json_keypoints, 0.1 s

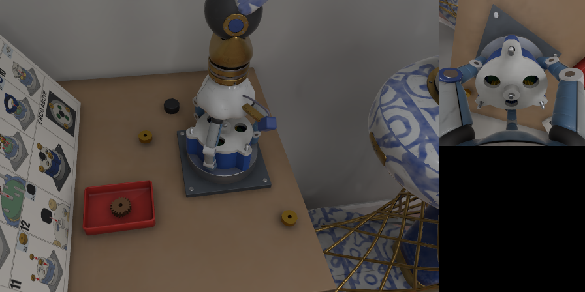R 465 -46 52, 0 -1 -100, 100 3 0, 91, tips 0 -55 147, 46 27 146, -45 26 146. Base. Camera 568 404 565, -14 -64 -75, -99 16 5
{"arm": {"points": [465.4, -45.4, 172.4, 409.9, -47.5, 52.5, 520.5, -44.7, 52.3], "thumb": [0.0, -54.7, 146.7], "index": [46.4, 26.8, 146.5], "middle": [-44.6, 26.2, 146.3]}, "base": [0.0, 0.0, 0.000]}

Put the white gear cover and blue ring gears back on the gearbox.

{"arm": {"points": [465.4, -45.4, 171.5, 417.4, -47.2, 51.5, 513.2, -44.8, 51.5], "thumb": [0.0, -40.7, 145.6], "index": [25.5, 17.2, 143.5], "middle": [-24.0, 15.7, 143.3]}, "base": [0.1, -0.1, 0.000]}
